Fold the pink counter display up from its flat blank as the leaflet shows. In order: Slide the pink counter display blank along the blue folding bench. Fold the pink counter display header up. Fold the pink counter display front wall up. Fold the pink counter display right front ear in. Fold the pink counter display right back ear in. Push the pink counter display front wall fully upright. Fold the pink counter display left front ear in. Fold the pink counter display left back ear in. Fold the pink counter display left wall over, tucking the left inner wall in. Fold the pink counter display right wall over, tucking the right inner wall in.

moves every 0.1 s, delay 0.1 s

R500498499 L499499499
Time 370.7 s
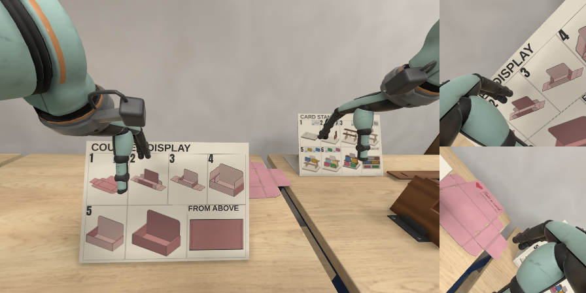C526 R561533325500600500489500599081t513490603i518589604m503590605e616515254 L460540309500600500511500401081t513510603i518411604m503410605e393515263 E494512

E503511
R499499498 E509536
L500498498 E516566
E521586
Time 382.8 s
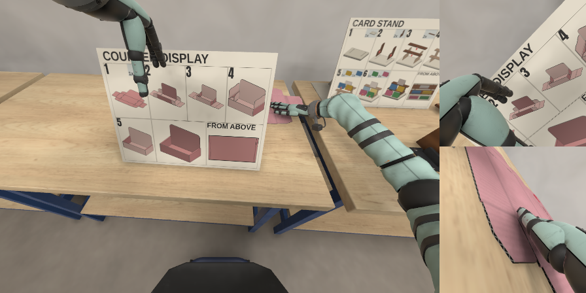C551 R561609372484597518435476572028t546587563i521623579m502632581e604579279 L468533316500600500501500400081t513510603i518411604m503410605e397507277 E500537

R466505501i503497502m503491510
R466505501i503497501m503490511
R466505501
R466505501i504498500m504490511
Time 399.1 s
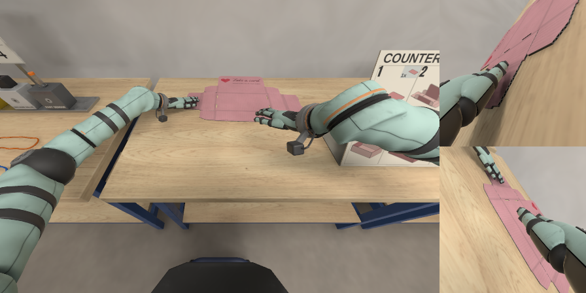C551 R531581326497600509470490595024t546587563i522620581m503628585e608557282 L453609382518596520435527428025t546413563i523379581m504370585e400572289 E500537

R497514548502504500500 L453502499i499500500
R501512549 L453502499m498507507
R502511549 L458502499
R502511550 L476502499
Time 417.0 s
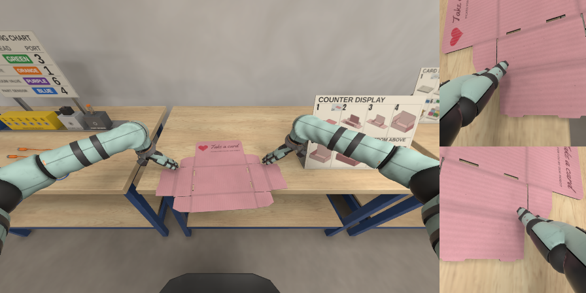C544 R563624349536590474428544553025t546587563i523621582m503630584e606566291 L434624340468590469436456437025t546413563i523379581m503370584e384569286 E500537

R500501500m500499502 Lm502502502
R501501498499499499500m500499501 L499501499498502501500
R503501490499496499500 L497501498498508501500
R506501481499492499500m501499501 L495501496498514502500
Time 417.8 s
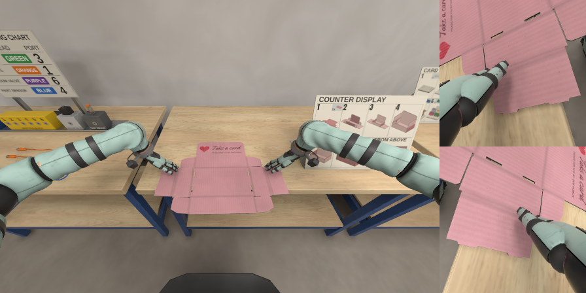C544 R566624340539590480421544542026t546587563i523621582m503631582e612565285 L432624338462590478422456455026t546413563i523379581m503368582e382569283 E500537

R501500498m502495506
Rm502495506 Lm503505506
R501499499 L500499498m502506507
R501493500m502494506 L500493499
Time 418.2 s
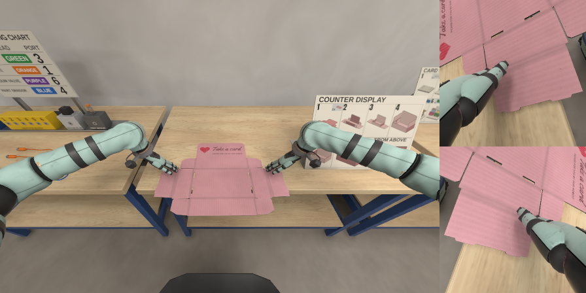C544 R566624340539590480420544542025t546587563i523621582m504630585e613564284 L432624338461590479422456456026t546413563i523379581m504370584e382569283 E500537

R501485501 L499485501
R500477501m500498502 L499476502499501501500m501504504
R498474498m499503497 L500473502500501500500m499498498
R489483485501500503500 L501485511502502494500m498497496
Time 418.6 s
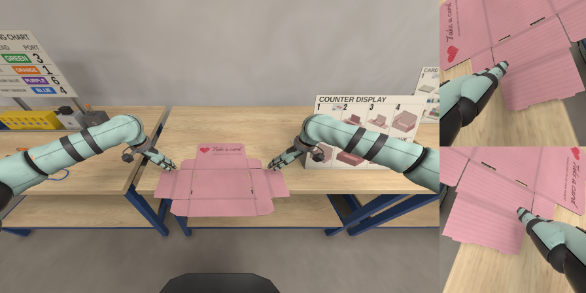C544 R566617340540589480421545541023t546587563i523621582m505625589e613561284 L431617338461589478422455457023t546413563i523379581m506375590e382566284 E500537

R479496471503500507500m499503497 L502500521504504488500
R473505463505501509500 L503509527506506486500m499498498
R470509460505500510500 L503513530507506485500
R470511459505500510500 L503514531507506484500
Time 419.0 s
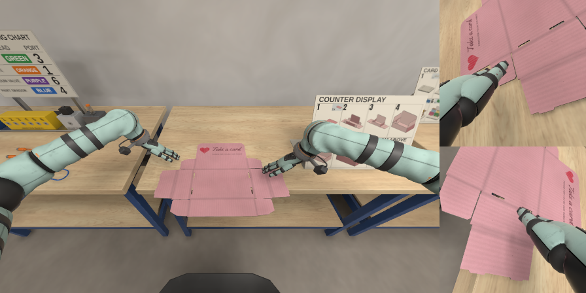C544 R556616328531594485417534544025t546587563i523621582m504629586e617560279 L433617349475596486413472460025t546413563i523379581m504371586e384569285 E500537

R470511459505500511500 L503514531507506484500
R470510459504500511500 L503514530508506484500
R470510458504500511500 L503514530508506484500
R470511459505500511500 L503514531508506484500
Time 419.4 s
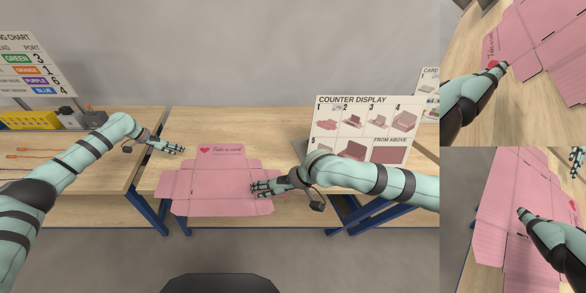C544 R543621311516598492413518546025t546587563i523621582m504629586e621564272 L435624363499600497406498467025t546413563i523379581m504371586e391578289 E500537

R472510462505500510500 L503513529507505485500
R482505476 L502509516505503491500
R494501491501500502500 L501503504
R499499498500500501500
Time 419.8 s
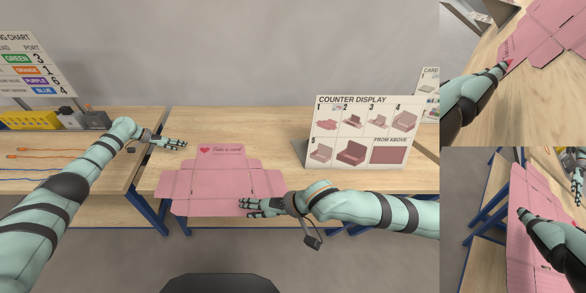C544 R533625298505600498412506547025t546587563i523621582m504629586e621573268 L436629373517598504405517474025t546413563i523379581m504371586e404582296 E500537

hold
R500500499 L501501498
R500509498 L505512497
R500517497 L509521497
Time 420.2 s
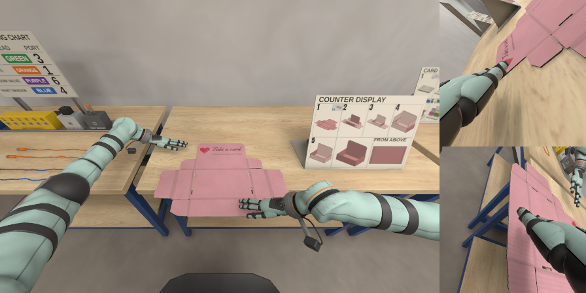C544 R533626298505600498412505546025t546587563i523621582m504629586e622573268 L437630373516599505405517474025t546413563i523379581m504371586e404582296 E500537

R500516497 L507515497
R500512498
R500510498500500500500
R500508499
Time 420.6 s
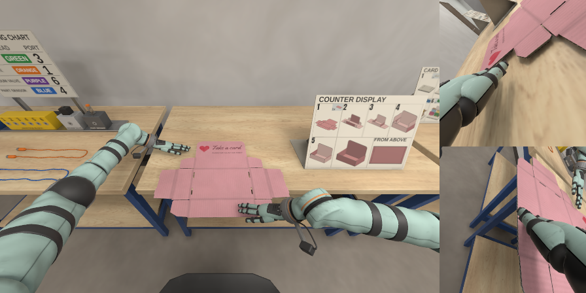C544 R533633297505600498412505546025t546587563i523621582m504629585e621579265 L439636372516599505405517474025t546413563i523379581m504371586e407585295 E500537

R500504499
R500501499 L502499499
L516498499
L530498499
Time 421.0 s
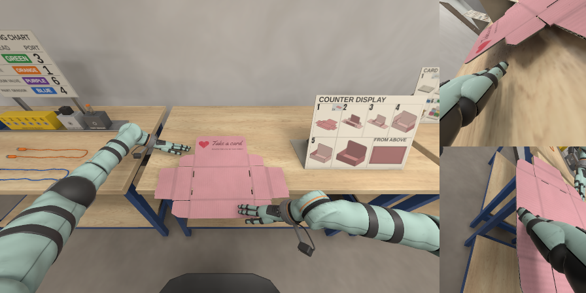C544 R533635297504600498412505547025t546587563i523621582m504629585e621580265 L442636373516599504405517474025t546413563i523379581m504371586e407586295 E500537

L533498499
L529498499
L516498499
R499498499
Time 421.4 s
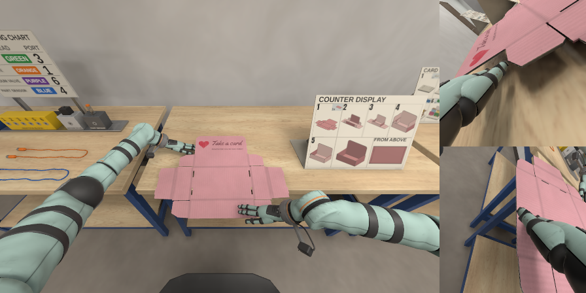C544 R533635297504600498412505546025t546587563i523621582m504629585e621579265 L453635373516599504405517474025t546413563i523379581m504371586e411587296 E500537

R499493499m499499501
R500487499
R500479499
R498475500500501500500
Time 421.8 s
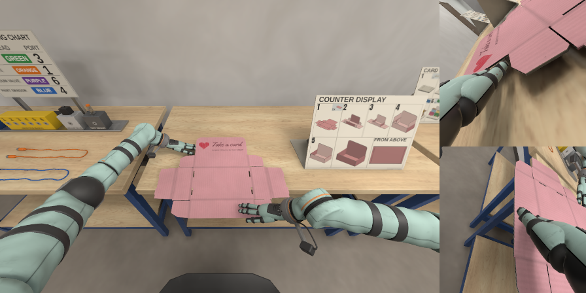C544 R533630297505600498412505547025t546587563i523621582m503628586e622576266 L453636373516599505405517474025t546413563i523379581m504371586e411587296 E500537

R491483504501506503500m501500499
R484494509501512506500
R480500512502515507500
R478503513502517507500m500501500
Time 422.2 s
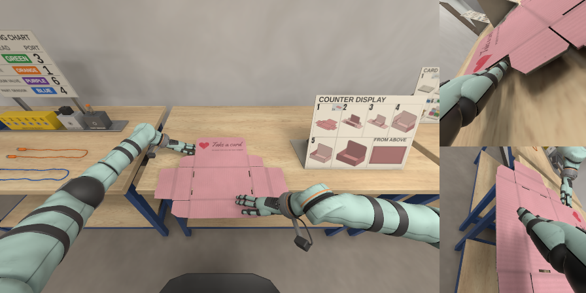C544 R527626301497600499420499559024t546587563i523621582m504628585e618580269 L453636373516599505405517474025t546413563i523379581m504371586e411587296 E500537

R478503512502517507500m500500501
R478503512503517507500m500500501
R477503512503517507500
R477504512503516508500
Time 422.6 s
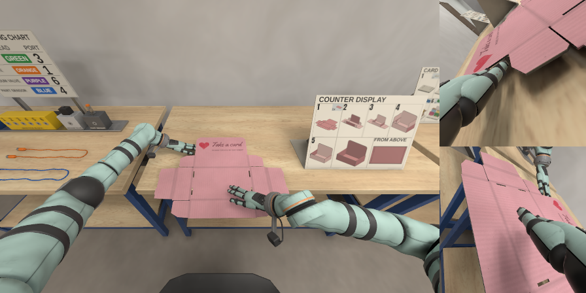C544 R517628307487599503438489578025t546587563i523621582m504629586e609595271 L453636373516599505405517474025t546413563i523379581m504371586e411587296 E500537

R478504512504516507500
R478504512503517507500
R479504511503516507500
R481507510503514506500
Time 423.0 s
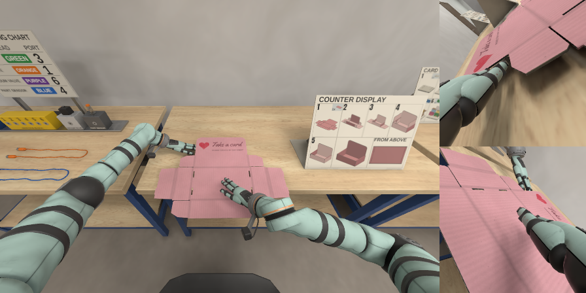C544 R508630312479597510458482589025t546587563i523621582m504629586e600605270 L453636373516599505405517474025t546413563i523379581m504371586e411587296 E500537

R488516506502509504500
R496524501
R500528498
R501528498
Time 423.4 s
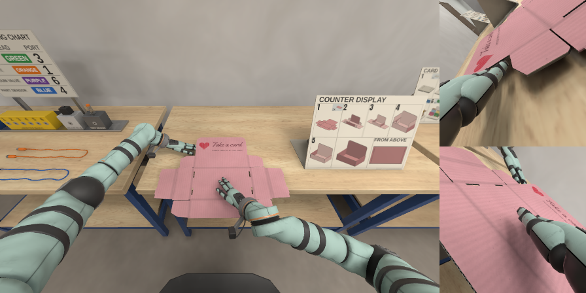C544 R504639315475596516469477592028t546587563i523622580m505634579e593614264 L453636373516599504405517474024t546413563i522380582m504371586e411587296 E500537

R501520499i499500500e501501498 L501498499
Rm497493509
hold
R501508500i498494508m496487517 Li501498497
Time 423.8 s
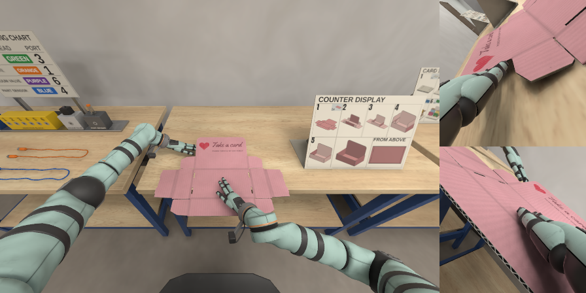C544 R504642316474595519469473591032t546587563i524626573m506637573e593615263 L453636373516599504405517474024t546413563i522381583m504371586e411587297 E500537

Ri497493509m496486518 Li501497496
Ri497492510m496485519
Ri497491512m496484520 L501499500i502497496
Ri497489513m496483521
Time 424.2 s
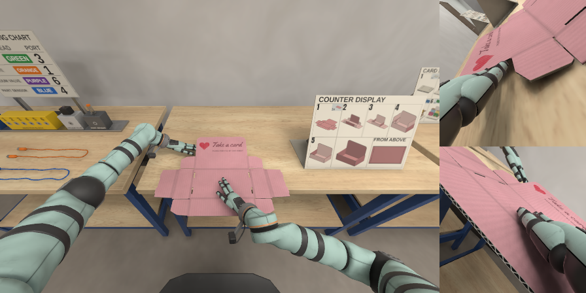C544 R504642316474595520469473591031t546587563i524626574m505637574e594615263 L453636373516599504405517474024t546413563i522381582m504371586e411587297 E500537

Ri497488513m496482521 L501488498500501501500
Ri497489513m495482521 L501476496499501502500i501496496
Ri497487514m495481521 L500471493499501503500i501496496
Ri497487514m495480521 L499469490499502504500
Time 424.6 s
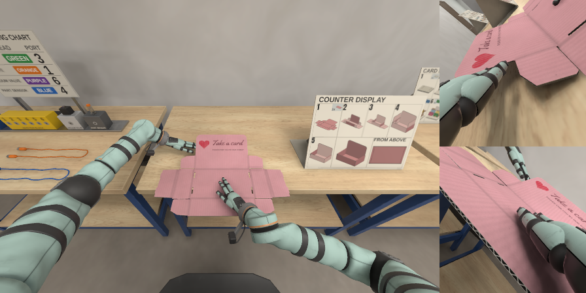C544 R504641316474594521469472591030t546587563i523624577m504635577e594615263 L453629372513599504404513475025t546413563i523380582m504371586e408585297 E500537

Rm496479522 L499469487499503504500i501497496
Ri497486514m496478522 L500471485499504503500i501497495
Ri497487513m496477523 L500474483499504503500
Ri497487513m496476523 L500476481499504503500i501497496
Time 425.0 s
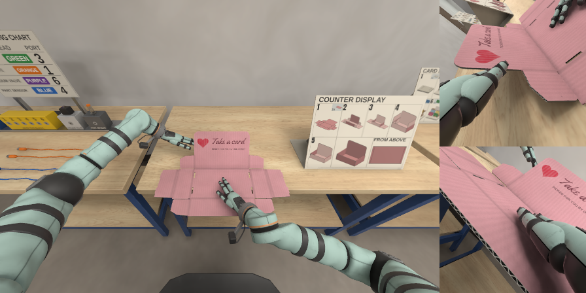C544 R504641316474594521469471591029t546587563i523623578m504635578e594615263 L452618366507600502403508479025t546413563i522379581m504371586e402581295 E500537

Ri497487513m496474524 L500478478498504503500i501498498e483487494
Ri497487513m495474524 L500481476498504504500i502498498
Rm495473524 L500485474499504504500i502500499
Ri497486514m495471525 L500489473499504504500
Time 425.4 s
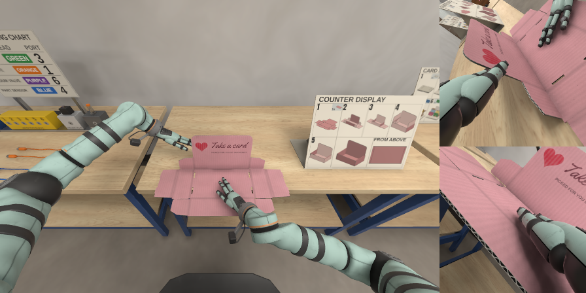C544 R504641316474594521469471590028t546587563i523622579m504634579e594615263 L452609355500600501401501484026t546413563i522378579m504371586e393575291 E500537

R501512498492500497500 L500493472499503504500i503500500
Ri497485514m496470525 L500495472499503504500
Ri497485514m496469525 L500497473498502506500
Ri497484514m496470524 L501498474498501509500i503501501
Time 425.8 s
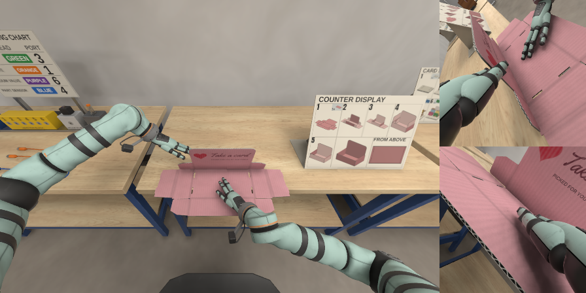C544 R504641316474594522469471590027t546587563i522622580m503633580e594615263 L451608344494600500401494487026t546413563i522378579m504371586e388573288 E500537

Ri497484514m496469524 L502499476498500511500i503501501
Ri497484514 L502500478498500512500i503501501
Rm497467525 L503501479498501512500i503501502
R502514497i498485514m497466525 L503503481498501511500i503502502
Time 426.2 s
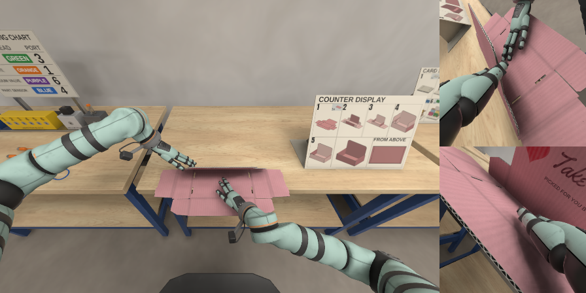C544 R504640317474594522469470590026t546587563i522621581m503632582e594615263 L451608333475597498404475487026t546413563i522378580m504371586e385567287 E500537

Rm497468524 L503504484498501510500
L503505487498501509500i503501500
L503509490498501506500i504502502
L502513494
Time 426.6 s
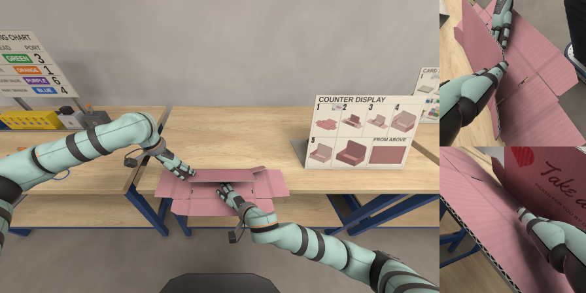C544 R504640317474594522469470590026t546587563i522621581m503632582e594615263 L452610327464593496408464487026t546413563i519377578m504371586e386565289 E500537

L501515496i506504505m500501501
Ri498485513 L501516496i506504506m500501501
L501516496i507506508m500501500
L502516497
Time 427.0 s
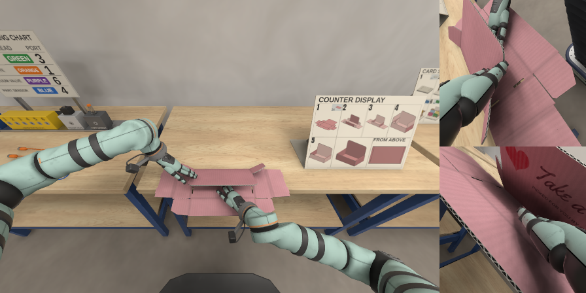C544 R504640317474594522469470590026t546587563i522621581m503632582e594615264 L452614327467594496407467486028t546413563i517375575m502369583e386567288 E500537

L502514497i509508510m503502503
Li510509512m503503504
Lm504504505
Ri499485512m498469524 Li511511513m505503504
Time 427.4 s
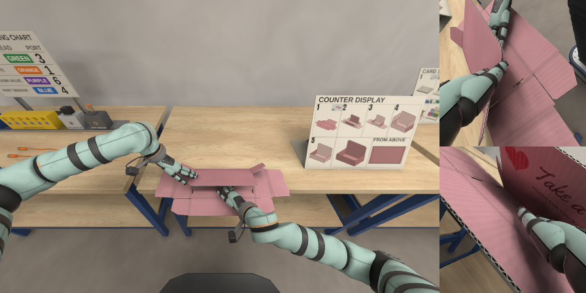C544 R504640317474594522469470590026t546587563i522621581m503632582e594615264 L452615327470595496406470485029t546413563i517374574m501368582e385569286 E500537

Li512513514m505505505
L501504498i512513514m506505505
Ri499485513 L501497500i513513514m506506506
L500493501i514512513
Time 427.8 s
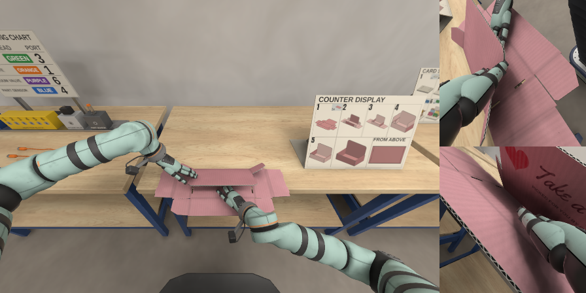C544 R504640317474594522469470590026t546587563i523620581m504632582e594615263 L452613327469595495406468485026t546413563i519376577m503371585e385568287 E500537

L499490500i514513512m504504505
L499493498i514514512m502504504
Ri497484514 Li512513510m499499500
Ri496484514m495469524 L499501499i509513510m497497497
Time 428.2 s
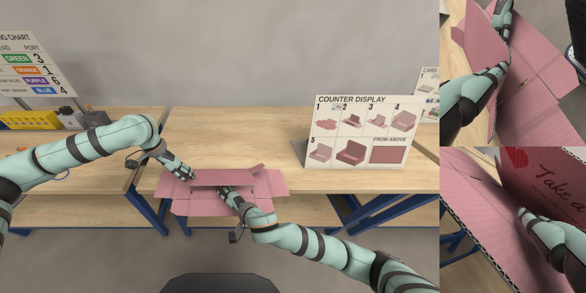C544 R504640316474594522469470590026t546587563i524620582m505631582e593615263 L452610327465594495407465486022t546413563i526382583m507375590e386565288 E500537

Ri496485513m495469524 Li509512509m497496496
L499504498
Rm495468524 L498509497i508511508
Ri496486513 L498515496i507510508
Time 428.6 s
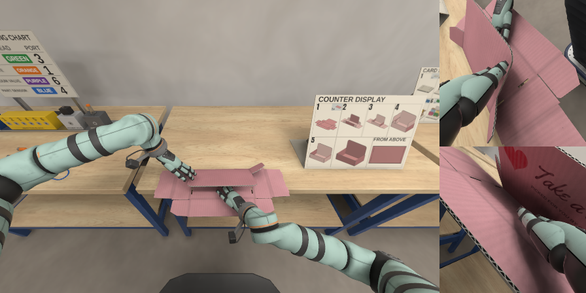C544 R504640316474594522469470590026t546587563i523620582m505631582e593615263 L452610327465594495408465486023t546413563i527382584m504372586e386565289 E500537

Rm495467524 L499519495i506509507
L499521495i505508507
Ri498486512 L500518497
Li505510510
